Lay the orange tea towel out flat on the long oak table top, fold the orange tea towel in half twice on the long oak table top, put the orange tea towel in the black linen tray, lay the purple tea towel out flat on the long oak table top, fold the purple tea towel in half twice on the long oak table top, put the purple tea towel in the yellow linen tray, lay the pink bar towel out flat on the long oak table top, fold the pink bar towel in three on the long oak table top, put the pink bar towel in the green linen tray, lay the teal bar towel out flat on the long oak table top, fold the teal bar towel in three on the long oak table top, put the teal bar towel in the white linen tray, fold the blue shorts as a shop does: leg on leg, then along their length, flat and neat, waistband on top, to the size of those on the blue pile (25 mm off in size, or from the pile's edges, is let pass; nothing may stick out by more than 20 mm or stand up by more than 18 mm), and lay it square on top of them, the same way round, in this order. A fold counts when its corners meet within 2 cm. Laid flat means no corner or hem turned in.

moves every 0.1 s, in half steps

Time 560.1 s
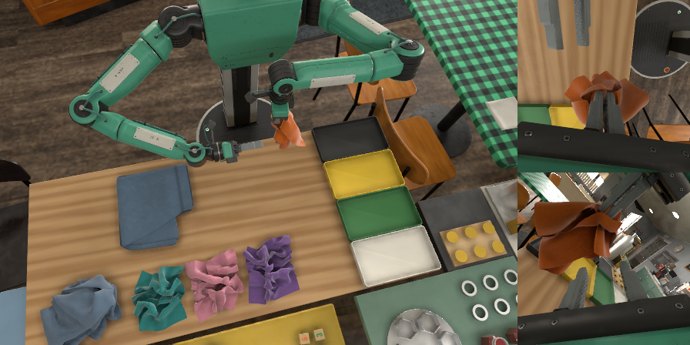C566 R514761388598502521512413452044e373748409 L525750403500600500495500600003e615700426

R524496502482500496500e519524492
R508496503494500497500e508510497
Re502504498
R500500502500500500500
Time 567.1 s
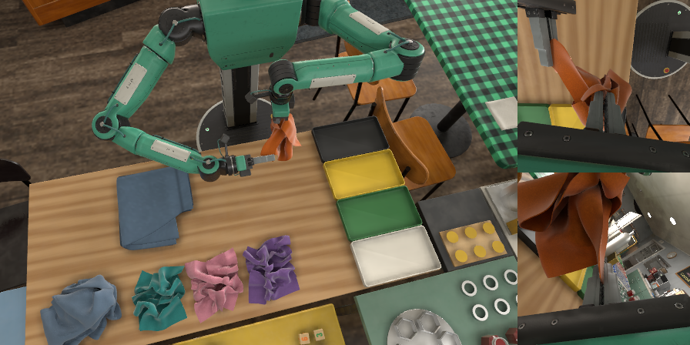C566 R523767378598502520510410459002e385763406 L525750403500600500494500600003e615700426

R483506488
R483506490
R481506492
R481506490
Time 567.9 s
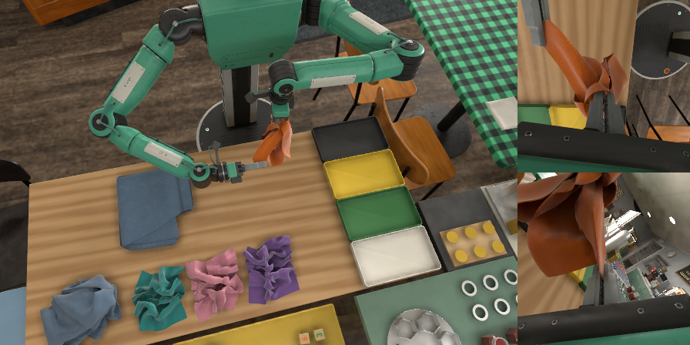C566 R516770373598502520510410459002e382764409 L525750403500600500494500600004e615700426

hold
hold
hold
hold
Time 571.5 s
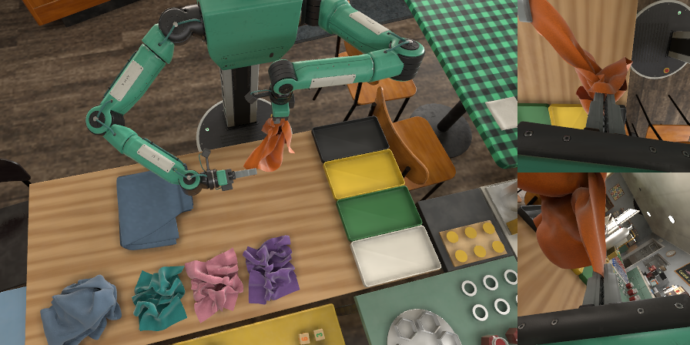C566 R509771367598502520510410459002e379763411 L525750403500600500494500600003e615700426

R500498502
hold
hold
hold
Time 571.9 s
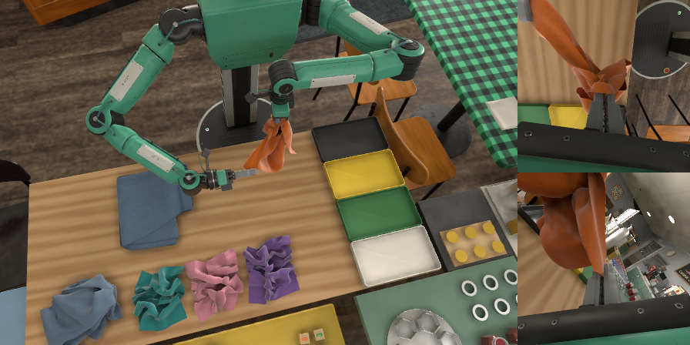C566 R508771367598502520510410459002e379763411 L525750403500600500494500600003e615700426

hold
hold
hold
hold
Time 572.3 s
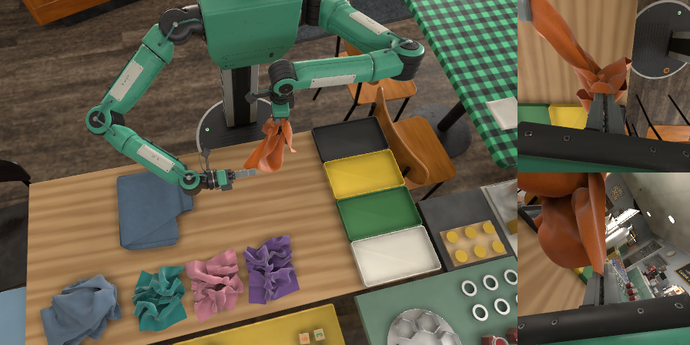C566 R508771367598502520510410459002e379763411 L525750403500600500494500600003e615700426

hold
hold
hold
hold
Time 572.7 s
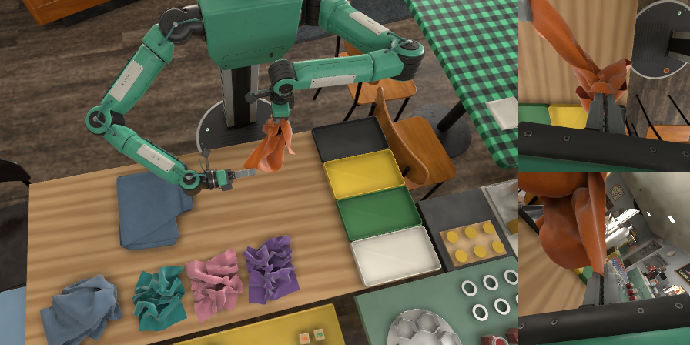C566 R508771367598502520510410459002e379763411 L525750403500600500494500600003e615700426

hold
hold
hold
hold
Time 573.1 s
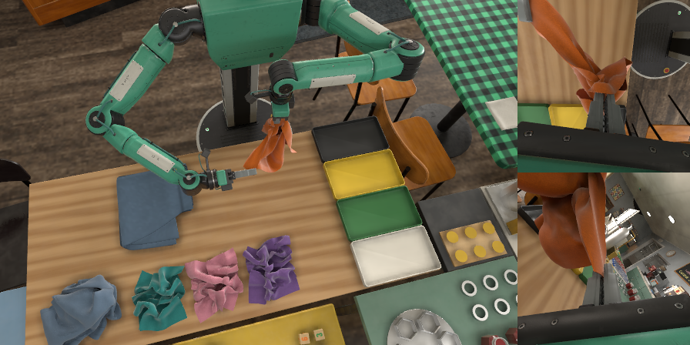C566 R508771367598502520510410459002e379763411 L525750403500600500494500600003e615700426

hold
hold
hold
hold
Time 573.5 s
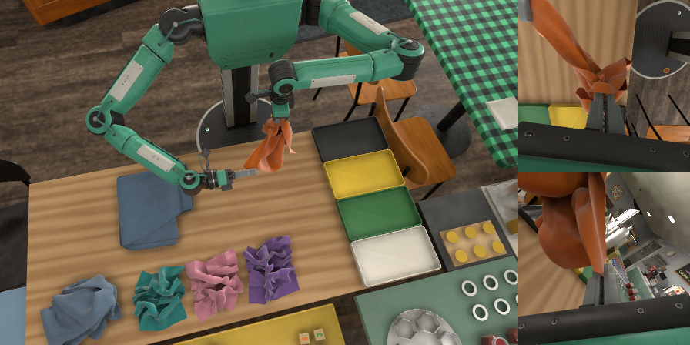C566 R508771367598502520510410459002e379763411 L525750403500600500494500600003e615700426

hold
hold
hold
R513492511
R522488520
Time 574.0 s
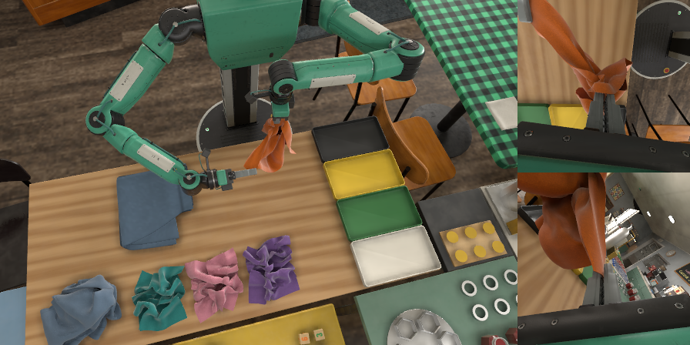C566 R509771368598502520510410459002e380763411 L525750403500600500494500600003e615700426

R526486525
R524488522
R515492514
hold
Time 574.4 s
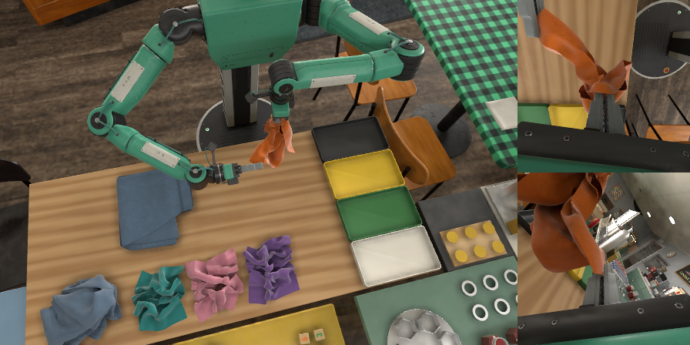C566 R514769372598502520510410459002e381763410 L525750403500600500494500600003e615700426

hold
hold
hold
hold
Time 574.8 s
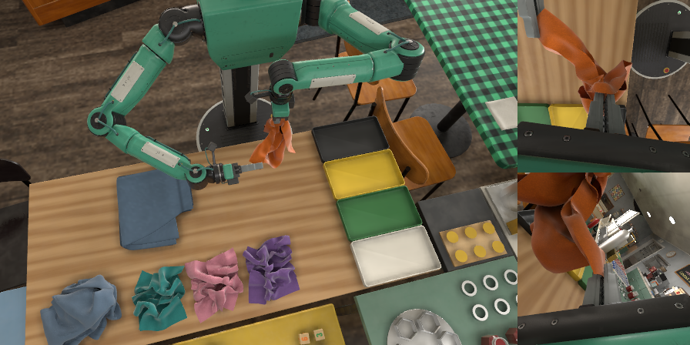C566 R514769371598502520510410459002e381763410 L525750403500600500494500600003e615700426

L502498502500500500540
L502498502500500500540
L502500504500500500540
L502500504498500500540
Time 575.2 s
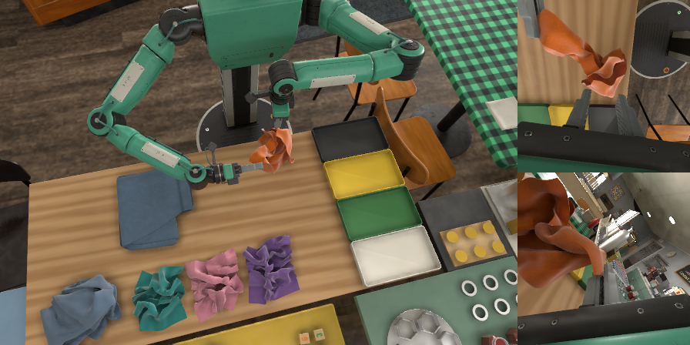C566 R514769371598502520510410459002e381763410 L525750403500600500494500600043e615700426

L502498502498500500527
R502496504
hold
hold
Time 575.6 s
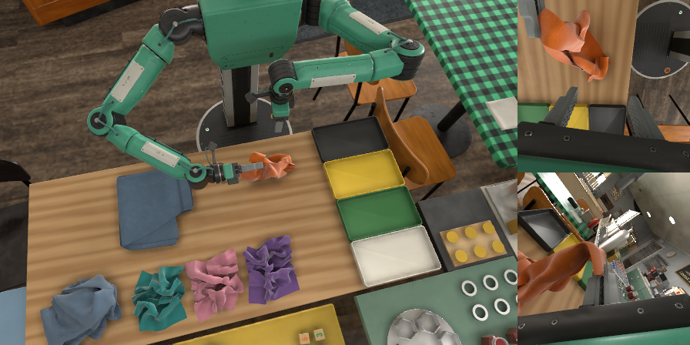C566 R514768372598502520510410459002e381763410 L525750403500600499494501600070e615699426

hold
hold
hold
hold
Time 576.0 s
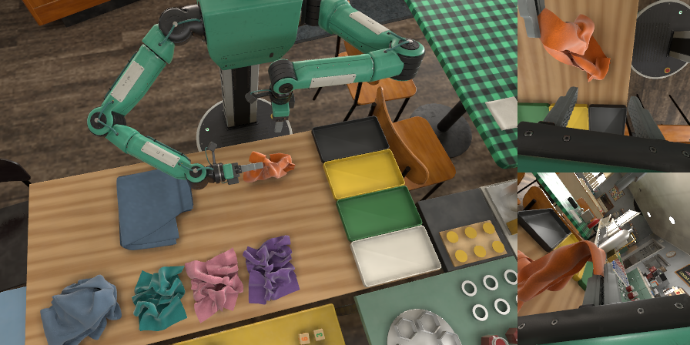C566 R514768372598502520510410459002e381763410 L525750403500600499494501600070e615700426

hold
hold
hold
hold
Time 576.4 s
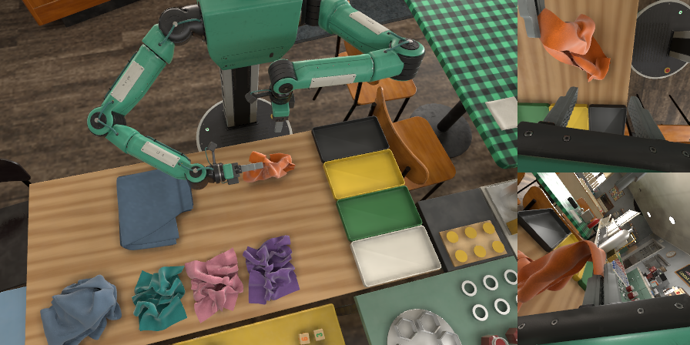C566 R514768372598502520510410459002e381763410 L525750403500600499494501600070e615700426

R497488506 L521486512500498500500
R493476507 L542472520500494500500
R493470511 L552464525500492500500
R493470513e488480499 L554466525500492500500
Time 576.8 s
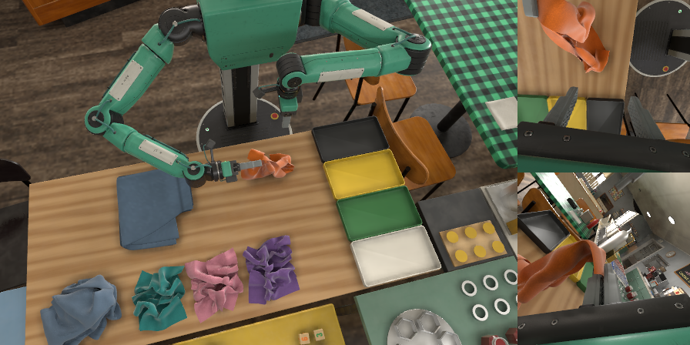C566 R512765373598502520510409459002e379761410 L532745406500600500491501600070e621698431

R491470509 L552468523500492500500
R491470507502502502500 L550470523500492500500
R493474507509504509500 L544486518500494500500
R495476508519508516500 L539502514
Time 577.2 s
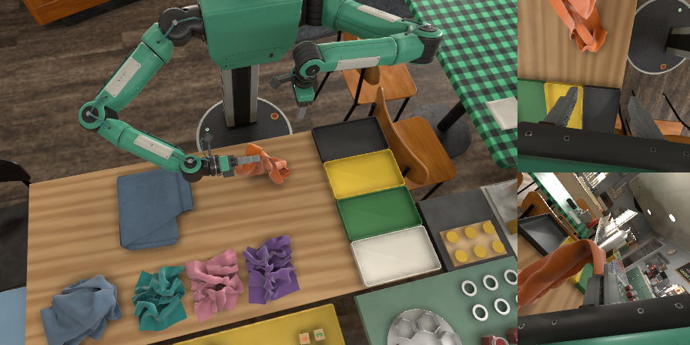C566 R510759374598504519512411456002e376756410 L542740410500600499485501599070e630697439

R495478508524510520500 L537510510502498500500
R495478506524510522500 L539512510
R495478506524510522500 L539512512500498500500e529508529
R495476508524510522500 L537510512
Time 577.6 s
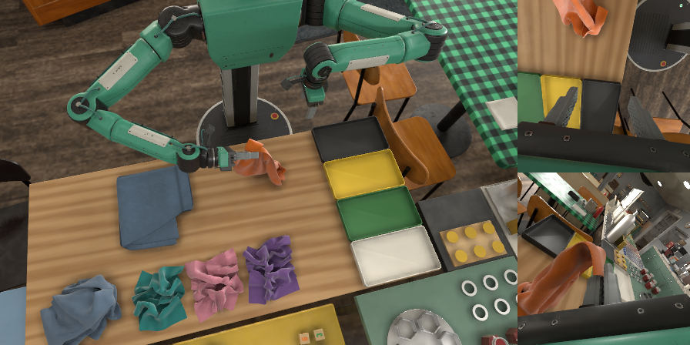C566 R509755375598516513521423440002e372743409 L550743412500600500484500599070e636700445

R495476510524510522500 L537508512500496500500
R495478508526510523500 L537510512
R495478506526510523500 L537510512
R493478505524510524500 L537510512500498500500
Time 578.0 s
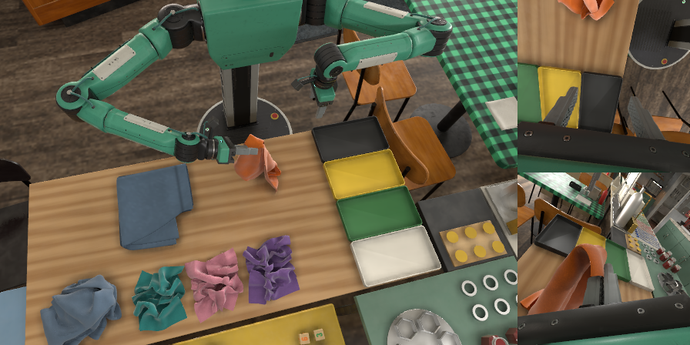C566 R508750376595530510527440425002e371729408 L558745414500600500482500598070e642702452

R493478509524510522500 L537510512
R495478510524510522500e507438495 L537510512500498498500
R495478510524510522500e513440493 L537510512500496498500
R495478510526510523500e511444495 L539510510
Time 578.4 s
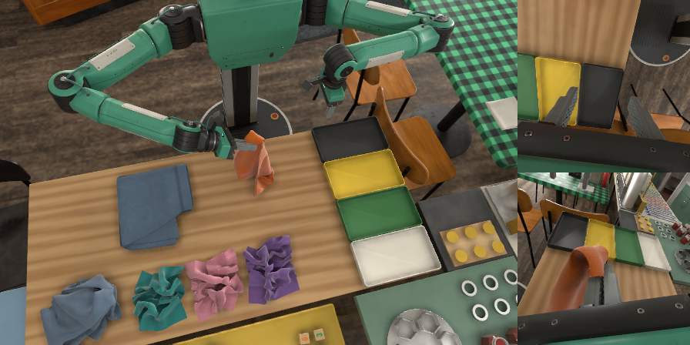C566 R507746377589544510529459414002e372716407 L566747416500600500480500598070e648706459

R493478509526510523500 L537510510498498500500
R493476509524510522500 L535512510498498500500
R493476511524510522500 L535510510500498500500
R493476511524510522500 L535508510
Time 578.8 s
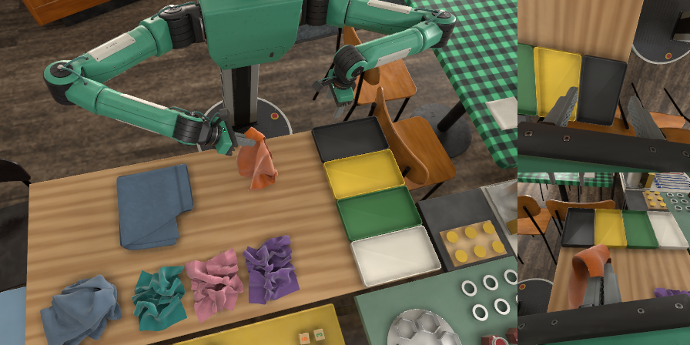C566 R505741379582556513527481406002e374705407 L574750418500600500479500598070e652708466

R493476511526508523500 L535508510500498500500
R493478509524508520500 L531508511500496500500
R495486506515506514500 L519504508
R498494504
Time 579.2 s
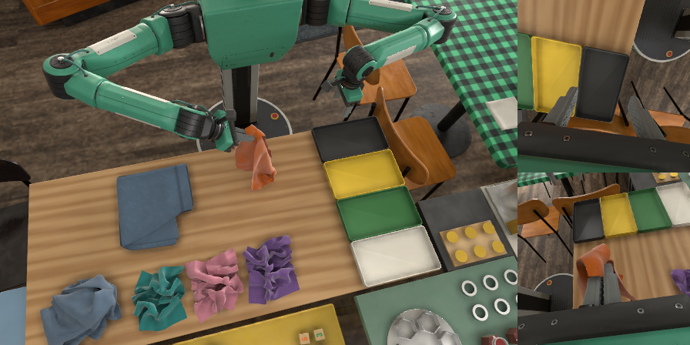C566 R504737380574565518523500403002e377699406 L581752419500600500477500597070e655711473

hold
R498498502 L498498502
hold
hold
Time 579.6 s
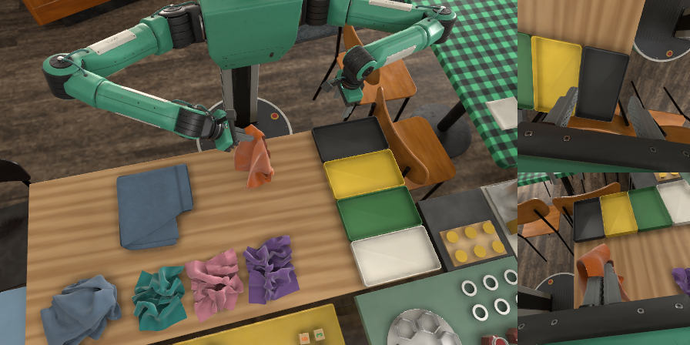C566 R504737380574565518523500403002e377698406 L581752419500600500477500597070e655711473

hold
hold
hold
hold
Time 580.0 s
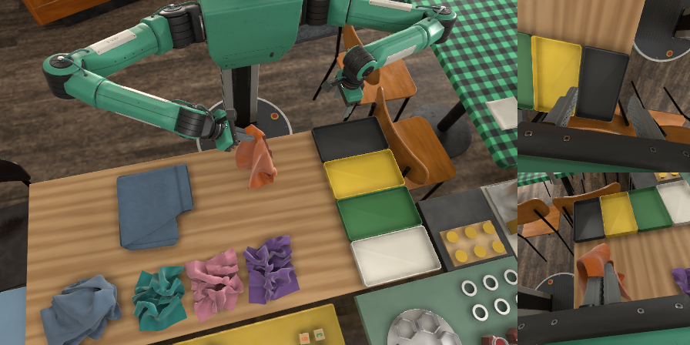C566 R504737380574565518523500403002e377698406 L581752419500600500477500597070e655711473

hold
hold
R500496502 L498498502e498492498
R500488502e502488498 L498490502e498484500
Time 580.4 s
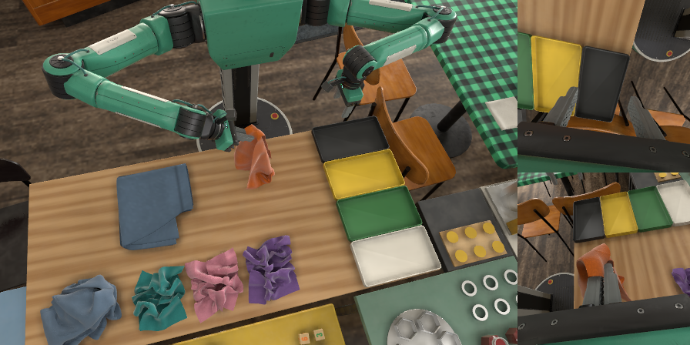C566 R504737380574565518523500403002e377698406 L581752419500600500477500597070e655710473

R500476504e502474498 L500476504e500476498
R500462504e502462498 L500462504e500464498
R500450504e502456498 L500450502e498456498
R498444502e502456498 L500444502e498456496
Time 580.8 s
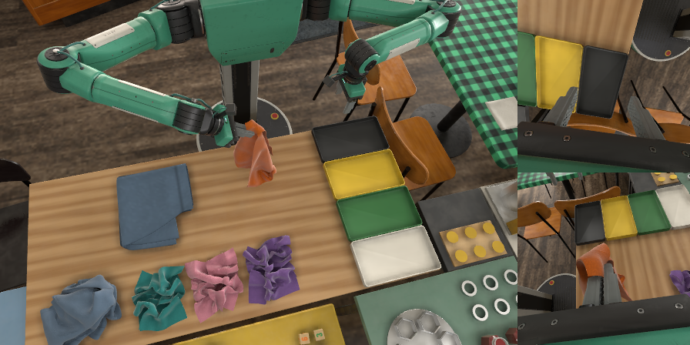C566 R504730381574565518523500403002e377691406 L580744419500600500477500597070e655703473

R498446502e502456498 L500446502e498456496
R500454502e502456498 L498454502e498456498
R500460502e502462498 L498462502e498460498
R500464502e502466496 L500464502e500466498
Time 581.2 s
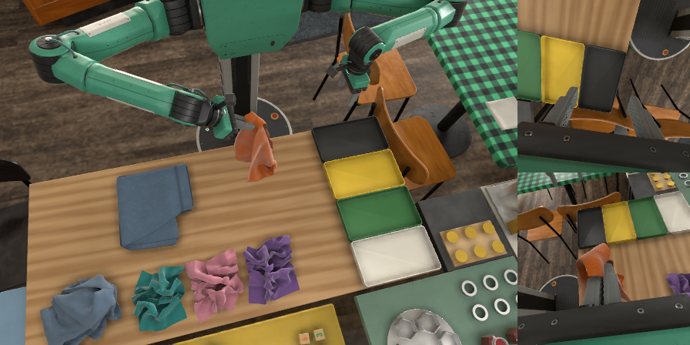C566 R504720380574565518523500403002e377681407 L580734419500600500477500597070e655693473

R500460502e502462496 L500460502e500462498
R500456504e502458498 L500456502e500458498
R500456504e502460498 L500458502e498460498
R500462504e502464496 L500462504e498464498
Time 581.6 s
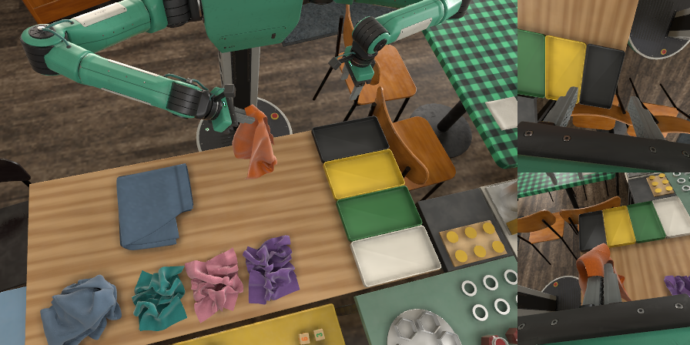C566 R504711381574565518523500403002e377673407 L580726419500600500477500597070e655685473

R500462502e502464496 L500462502e500464496
R498468502e502462496 L500466502e500464498
R498480502e502474496 L498480502e500474498
hold
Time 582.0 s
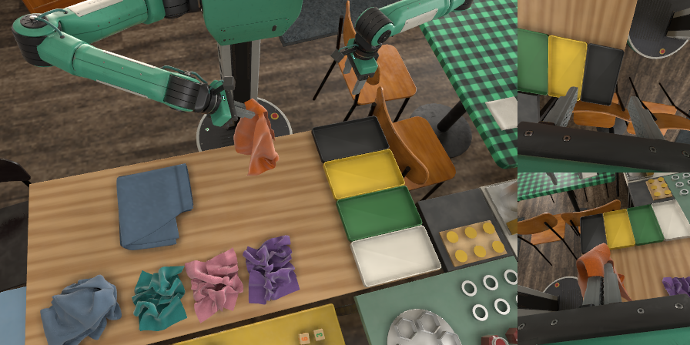C566 R504705380574565518523500403002e377665406 L580719419500600500477500597070e655677473

hold
hold
R500496502
L500496504
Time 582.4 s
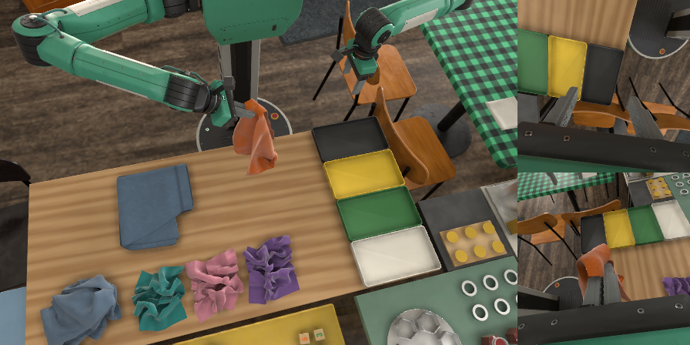C566 R504705380574565518523500403002e377665406 L580720419500600500477500597070e655677473

hold
hold
hold
hold
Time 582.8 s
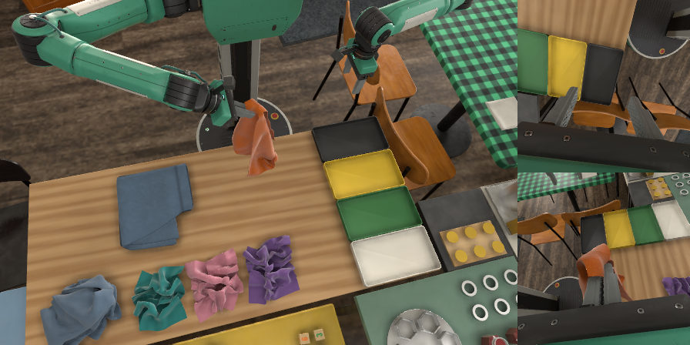C566 R504705380574565518523500403002e377665406 L580719419500600500477500597070e655677473

hold
hold
hold
hold
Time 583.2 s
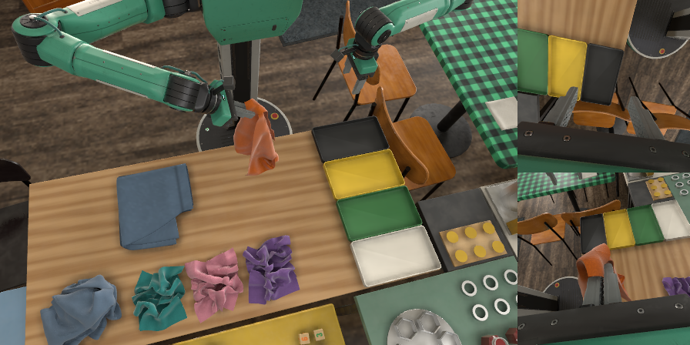C566 R504705380574565518523500403002e377665406 L580719419500600500477500597070e655677473

hold
hold
hold
hold
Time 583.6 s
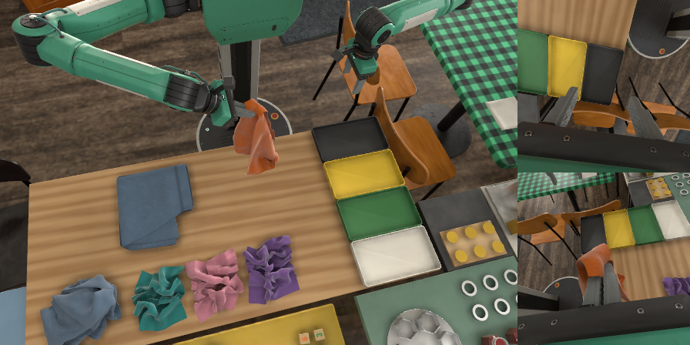C566 R504705380574565518523500403002e377665406 L580719419500600500477500597070e655677473

hold
hold
R500496504500500502500
R495486508497500514500
R493474513493500527500
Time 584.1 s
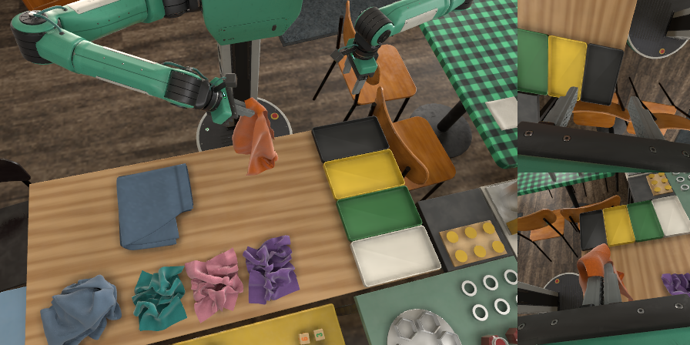C566 R503703381570570517523500403002e378663406 L580719419500600500477500597070e655677473

R490468517491500533500
R490466517491500533500
R488466517490500535500
R488466517492500535500e544430506
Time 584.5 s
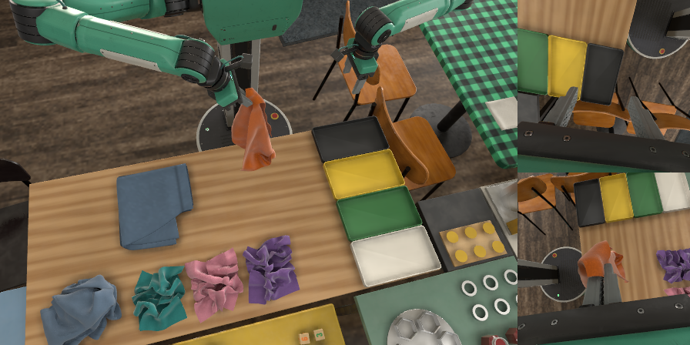C566 R501696384550586511523500403002e384650407 L580719419500600500477500597070e655677473

R488466517492500535500
R488468515491500531500
R491480511494500520500
R495490506
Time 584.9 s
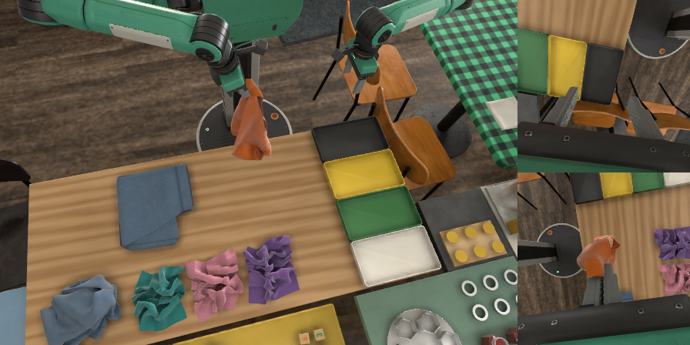C566 R500691387533594507523499403002e391638410 L581719419500600500477500597070e655677473

hold
hold
hold
hold
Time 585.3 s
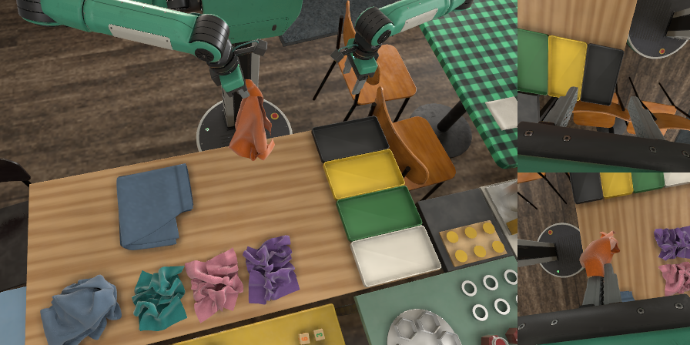C566 R499691386533594507523500403002e392638409 L580719419500600500477500597070e655677473

hold
R498500504
hold
hold
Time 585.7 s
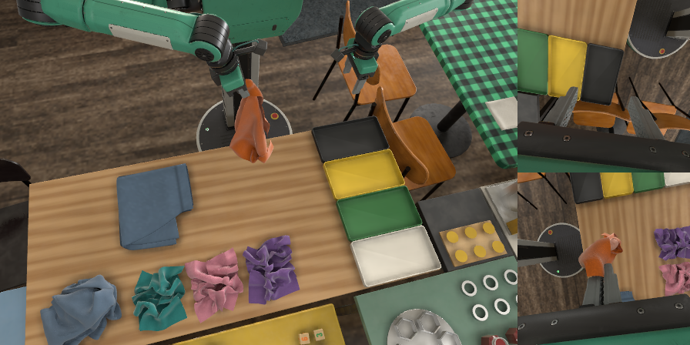C566 R499691387533594507523499403002e392638409 L580719419500600500477500597070e655677473

hold
hold
hold
hold
